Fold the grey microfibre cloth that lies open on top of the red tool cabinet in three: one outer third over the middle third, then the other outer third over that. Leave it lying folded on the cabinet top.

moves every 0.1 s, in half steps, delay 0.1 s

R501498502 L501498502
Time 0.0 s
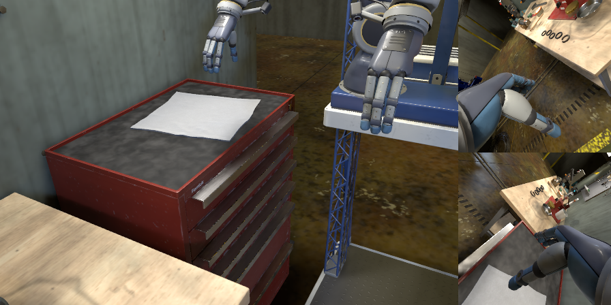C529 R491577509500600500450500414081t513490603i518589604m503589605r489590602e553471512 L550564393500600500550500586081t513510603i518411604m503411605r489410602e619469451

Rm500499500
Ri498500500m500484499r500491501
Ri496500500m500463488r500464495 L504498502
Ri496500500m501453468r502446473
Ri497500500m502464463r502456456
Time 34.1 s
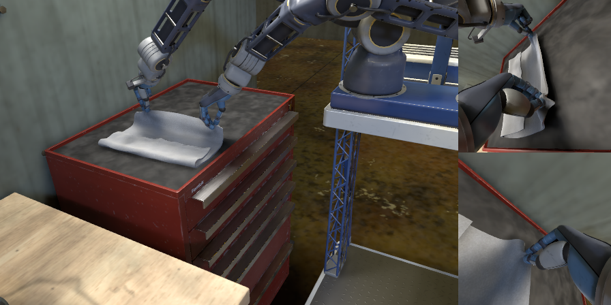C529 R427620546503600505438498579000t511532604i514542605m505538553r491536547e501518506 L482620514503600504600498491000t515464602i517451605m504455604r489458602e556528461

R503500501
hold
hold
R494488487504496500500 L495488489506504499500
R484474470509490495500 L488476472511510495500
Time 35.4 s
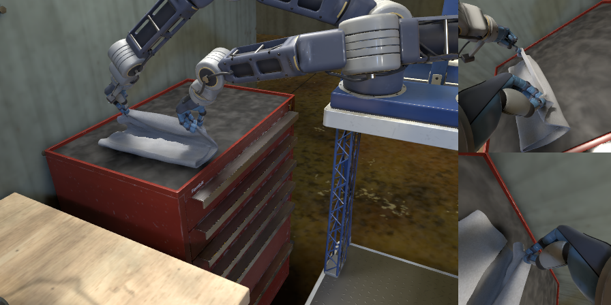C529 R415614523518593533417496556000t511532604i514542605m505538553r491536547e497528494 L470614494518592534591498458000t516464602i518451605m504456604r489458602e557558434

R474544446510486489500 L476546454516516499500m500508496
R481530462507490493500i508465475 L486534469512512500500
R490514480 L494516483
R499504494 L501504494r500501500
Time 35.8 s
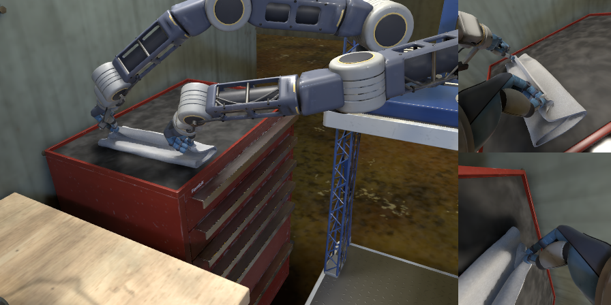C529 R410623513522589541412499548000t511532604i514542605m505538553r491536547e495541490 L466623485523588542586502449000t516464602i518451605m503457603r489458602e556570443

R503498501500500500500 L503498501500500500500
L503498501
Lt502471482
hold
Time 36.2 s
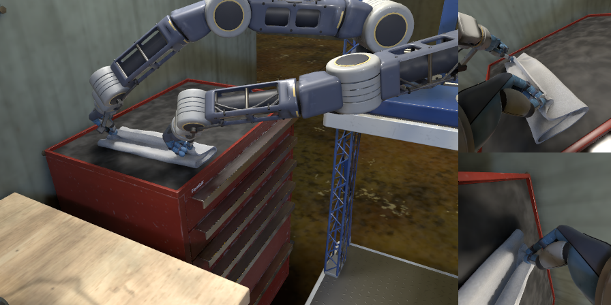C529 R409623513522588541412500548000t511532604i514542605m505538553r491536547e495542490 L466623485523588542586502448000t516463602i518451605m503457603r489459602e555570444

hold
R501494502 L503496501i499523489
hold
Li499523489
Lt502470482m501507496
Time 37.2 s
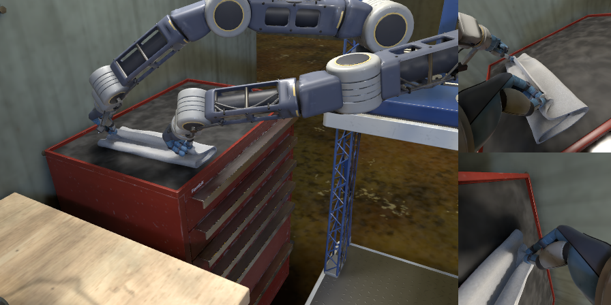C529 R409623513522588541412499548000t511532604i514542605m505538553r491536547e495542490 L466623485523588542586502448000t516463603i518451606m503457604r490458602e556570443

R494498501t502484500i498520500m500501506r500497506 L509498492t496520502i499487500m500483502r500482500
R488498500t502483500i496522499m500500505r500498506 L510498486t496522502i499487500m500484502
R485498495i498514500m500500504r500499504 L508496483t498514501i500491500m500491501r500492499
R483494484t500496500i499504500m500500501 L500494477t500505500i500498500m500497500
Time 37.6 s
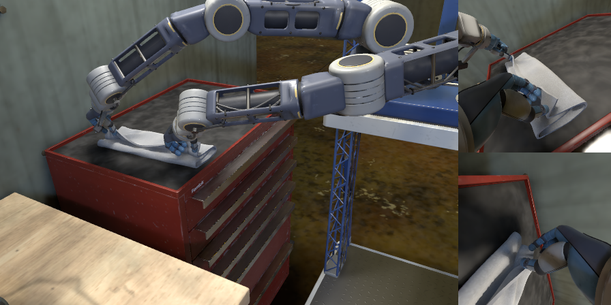C529 R406623513522588541412500548019t513518604i513561605m505537561r491533554e494547491 L467623482523588542586502448031t512482605i517438605m503439606r489440602e557570439

R480490472m500500501r500501501 L491490466t501500500
R482480467498500501500i500498500 L494482459497500502500
R487466468495500503500 L508470455491500505500t500499500
R490454469493500504500 L522462451488500507500
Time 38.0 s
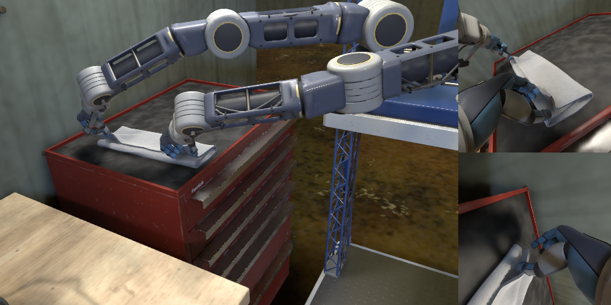C529 R402620507522589540412500548021t513516604i512563605m505537562r491534556e494554488 L465621475522589540586502448034t513484605i517438605m503438605r489437602e557567437

R494444471490500506500 L533456451483500511500e536462398
R500438477487500506500 L546452453479500511500e546450396
R502426480485500507500 L555444452478500514500
R502426480486500508500 L561444451475500513500
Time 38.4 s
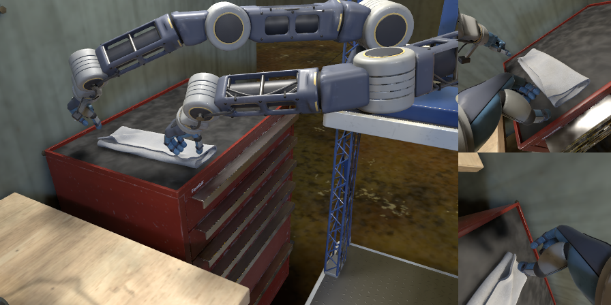C529 R401609501518593533412500548021t513516604i512562605m505537562r491534556e495544488 L473612464515595528586501448034t513484605i517438605m503438605r489437602e567556416

R503430482486500508500 L555448456477502512500
R503446486489500505500 L546460467482502509500e541448456
R503466493492500502500 L530476479490500506500e527472472
R503484498 L514488492
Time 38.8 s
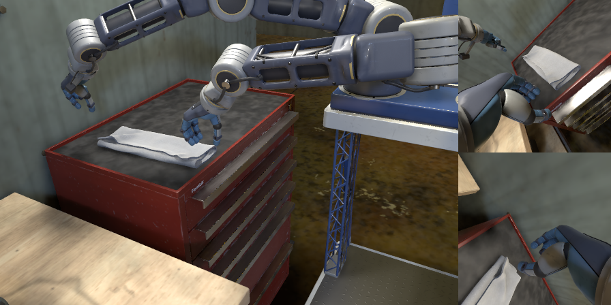C529 R400596497514596525412500548021t513516604i512562605m505537562r491534556e496533490 L482602455507599513585501448034t513484605i517438605m503438605r489437602e576544405

hold
R503498501
hold
hold
R510510508498504504500
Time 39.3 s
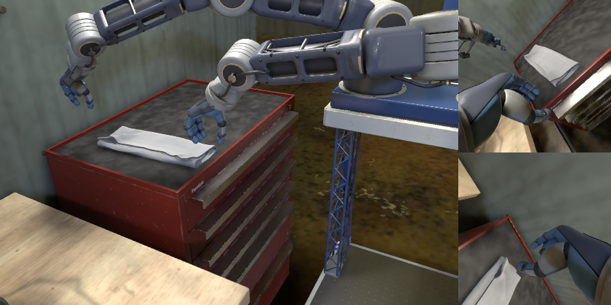C529 R400595496514596524412501548021t513516604i512562605m505537562r491534556e497532490 L483602454506599513585501448034t513484605i517438605m503438605r489437602e576543405

R520524518494508506500e507474500 L503498501
R531540528493512507500
R539550532490516511500
R542556538488518512500
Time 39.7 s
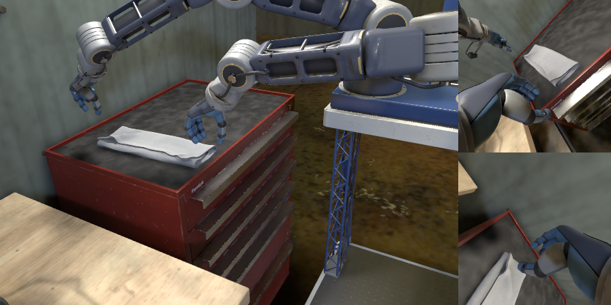C529 R406604501510598518417498555021t513516604i512562605m505537562r491534556e499526491 L483602454507599513585501448034t513484605i517438605m503438605r489437602e576544405

R543558535487518510500
R538560531491516508500
R533562527493510507500
R522554517
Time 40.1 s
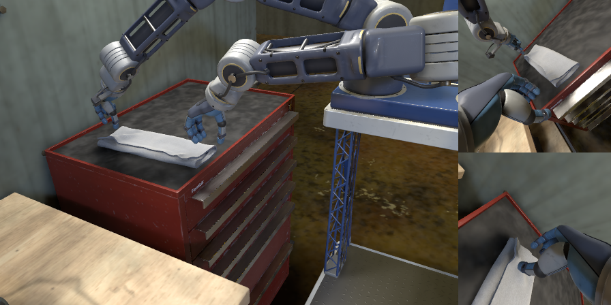C529 R413617508505599510423498564021t513516604i512562605m505537562r491534556e499524491 L483602454507599513585501448034t513484605i517438605m503438605r489437602e576544405

R514542510498502501500
R508528505
R504518502
R503512501
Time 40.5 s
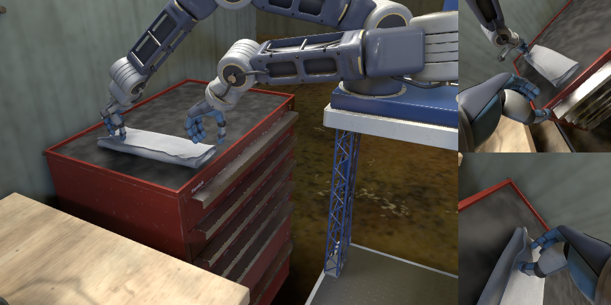C529 R414625509505599509424498565021t513516604i512562605m505537562r491534556e498528491 L483602454507599513585501448034t513484605i517438605m503438605r489437602e576544405

R503508501
hold
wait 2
R501498502t499492500i500508500
R499500503
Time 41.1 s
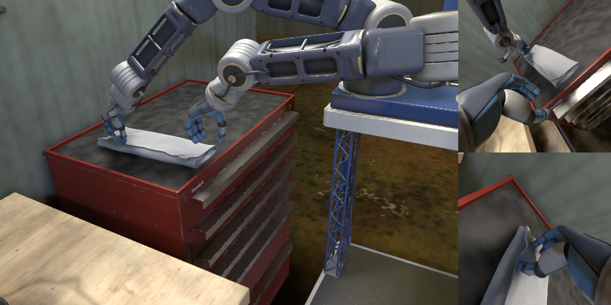C529 R414626509505599509424498565021t513516604i512562605m505537562r491534556e498529491 L483602454507599513585501448034t513484605i517438605m503438605r489437602e576544405

R499500503t500493500
R499500506
R499498506
R499498506
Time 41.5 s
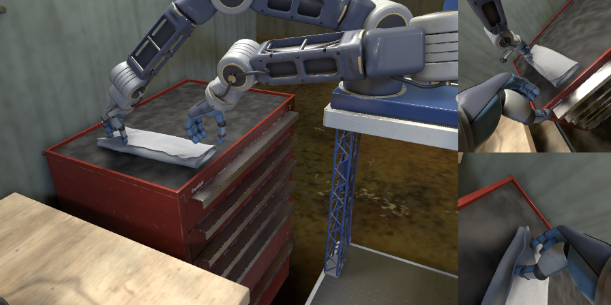C529 R414627510505599509424498565032t513508604i512570605m505537562r491534556e497530491 L483602454507599513585501448034t513484605i517438605m503438605r489437602e576544405

R498498504
R499496503
R499484503
R501470502
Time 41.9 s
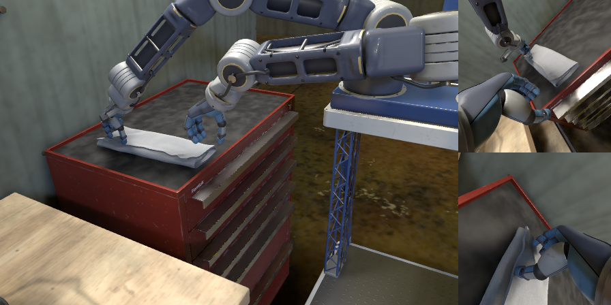C529 R413626510505599509424498565033t513508604i512570605m505537562r491534556e497530492 L483602454507599513585501448034t513484605i517438605m503438605r489437602e576544405

R503446501e512464497
R508426498
R515414491
R525416487
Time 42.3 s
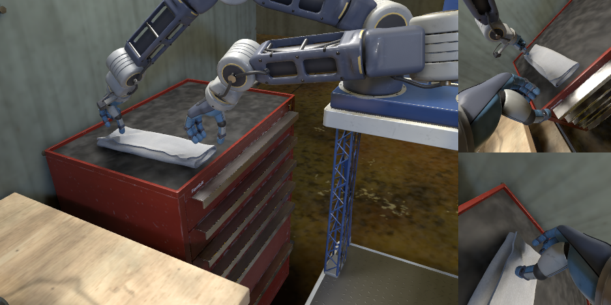C529 R414612509505599509424498565033t513508604i512570605m505537562r491534556e501520492 L483602454507599513585501448034t513484605i517438605m503438605r489437602e576543405

R530418484
R532424483
R527438486
R520454490
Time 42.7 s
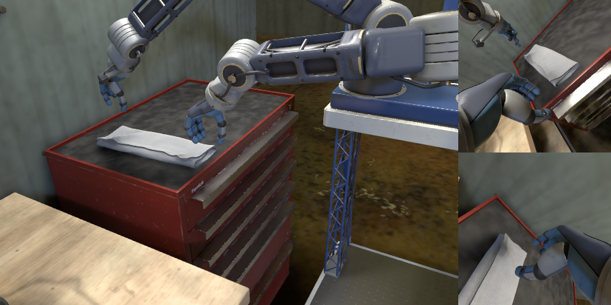C529 R419598506504599509424497565033t513508604i512570605m505537562r491534556e508506492 L483602454507599513585501448034t513484605i517438605m503438605r489437602e576544405

R511474495
hold
hold
hold
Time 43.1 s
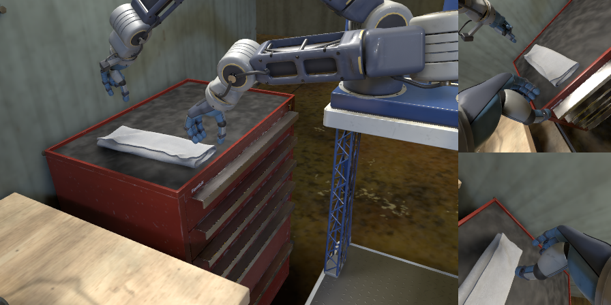C529 R421594505505599509424498565033t513508604i512570605m505537562r491534556e509504492 L483602454507599513585501448034t513484605i517438605m503438605r489437602e576544405

hold
hold
hold
hold
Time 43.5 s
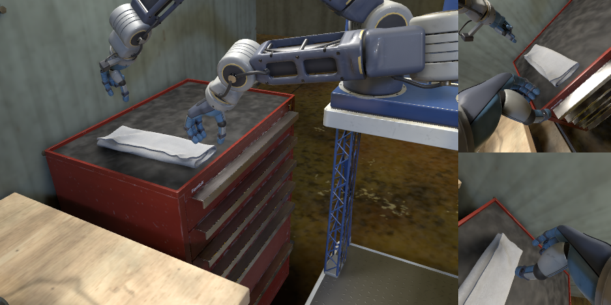C529 R421594505505599509424498565033t513508604i512570605m505537562r491534556e509504492 L483602454507599513585501448034t513484605i517438605m503438605r489437602e576543405

hold
hold
hold
hold
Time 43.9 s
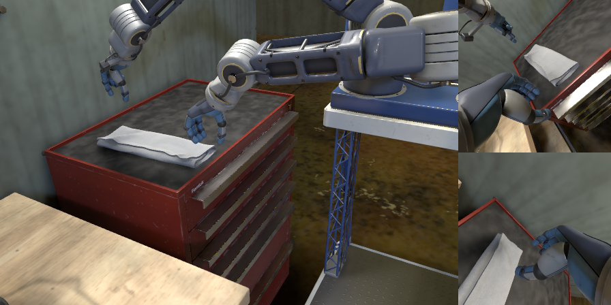C529 R421594505505599509424498565033t513508604i512570605m505537562r491534556e509504492 L483602454507599513585501448034t513484605i517438605m503438605r489437602e576543405

done
